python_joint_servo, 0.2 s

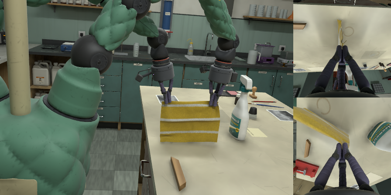R joints 62 16 6 96 -8 47 62, 267 -635 175, 4 7 -100, 87 -50 -1, 4. L joints -68 62 13 68 -8 41 13, 272 -451 175, 5 -24 -97, 87 49 -7, 4. Torso joints 360. Camera -775 -280 498, 95 -8 -29, -6 -100 7
right.servo_j([1.079, 0.276, 0.111, 1.682, -0.133, 0.813, 1.086])
right.gripper.move(0.004)
left.servo_j([-1.178, 1.086, 0.222, 1.191, -0.135, 0.718, 0.220])
left.gripper.move(0.004)
torso.move(0.360)

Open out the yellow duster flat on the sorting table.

right.servo_j([1.049, 0.324, 0.122, 1.650, -0.146, 0.788, 1.127])
right.gripper.move(0.001)
left.servo_j([-1.142, 1.128, 0.224, 1.161, -0.127, 0.694, 0.182])
left.gripper.move(0.000)
